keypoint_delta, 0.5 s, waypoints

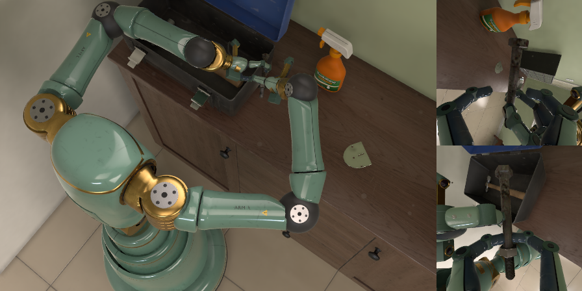R 32 1089 573, -45 74 50, 82 57 -11, 3, tips 0 -8 83, 0 5 85. L 37 1085 590, 82 57 -4, 57 -82 -4, 35, tips 0 23 84, 0 -23 85. Camera 1337, -6 93 36, 100 6 0

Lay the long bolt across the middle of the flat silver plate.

R502502496508503502500498502t500513491i500478479 L458481527501497477488512496t500506500i500494501
